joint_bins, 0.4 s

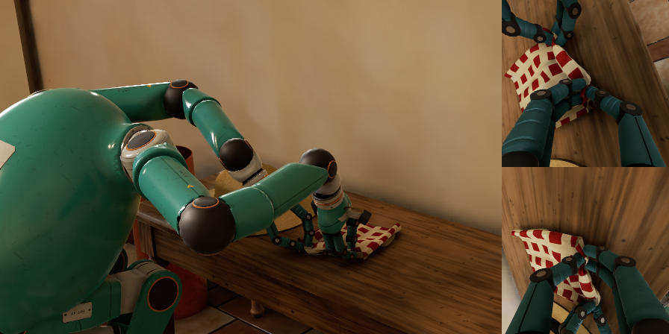R joints -23 66 69 128 -94 67 0, 418 -496 488, 41 7 -91, -89 -19 -42, 0, tips 0 -9 145, 12 5 147, -12 5 146. L joints 147 -5 -90 77 -115 55 -80, 390 -391 483, 23 -54 -81, -85 29 -44, 0, tips 0 8 144, 12 -7 145, -12 -8 146. Torso joints 21. Camera -741 -1545 1243, 62 71 -34, 73 -68 -8

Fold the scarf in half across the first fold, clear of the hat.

128 128 128 128 128 128 128 77 128 108 131 128 149 131 128 147 130 128 128 128 128 128 128 128 73 128 141 129 128 116 129 128 116 129 128
